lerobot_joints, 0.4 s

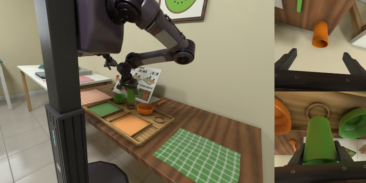R joints 58 26 -108 120 -52 -74 148, 330 -9 121, 55 14 -82, -24 97 0, 64. L joints 8 44 7 83 -44 -41 61, 593 504 180, 62 16 -77, -25 97 -1, 110. Torso joints 843. Base. Camera -315 -597 415, 73 61 -31, 66 -75 7
{"right_j1.pos": 58.1, "right_j2.pos": 26.3, "right_j3.pos": -108.0, "right_j4.pos": 119.7, "right_j5.pos": -52.4, "right_j6.pos": -73.8, "right_j7.pos": 148.3, "right_grip.pos": 58, "left_j1.pos": 7.5, "left_j2.pos": 43.5, "left_j3.pos": 7.0, "left_j4.pos": 82.5, "left_j5.pos": -43.7, "left_j6.pos": -40.6, "left_j7.pos": 60.7, "left_grip.pos": 100, "t1.pos": 843.1, "forward.pos": 0.0, "left.pos": 0.0, "turn_left.pos": 0.0}

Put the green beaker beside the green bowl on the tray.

{"right_j1.pos": 64.9, "right_j2.pos": 22.6, "right_j3.pos": -119.9, "right_j4.pos": 116.5, "right_j5.pos": -39.3, "right_j6.pos": -70.5, "right_j7.pos": 146.5, "right_grip.pos": 49, "left_j1.pos": 7.4, "left_j2.pos": 43.5, "left_j3.pos": 7.1, "left_j4.pos": 82.6, "left_j5.pos": -43.7, "left_j6.pos": -40.6, "left_j7.pos": 60.7, "left_grip.pos": 100, "t1.pos": 843.3, "forward.pos": 0.0, "left.pos": 0.0, "turn_left.pos": 0.0}
